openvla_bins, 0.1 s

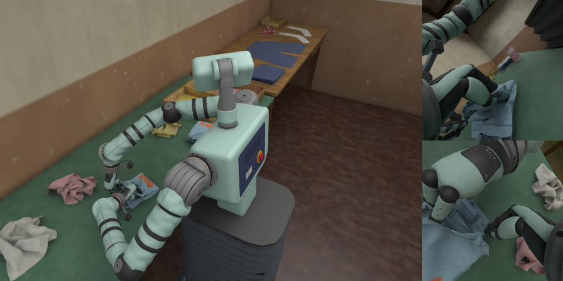R -398 211 1314, 20 47 86, -50 80 -32, 0, tips 11 41 103, 18 39 105, 3 42 106. L -303 225 1297, 28 31 91, -31 92 -22, 1, tips 12 -26 104, 18 -39 105, 3 -39 106. Base. Camera 1016, 2 -80 -60

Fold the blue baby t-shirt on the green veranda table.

128 128 128 128 128 128 0 128 124 130 128 131 130 128 131 129 128 128 128 128 128 128 0 127 132 131 129 123 131 128 124 130 128 128 128
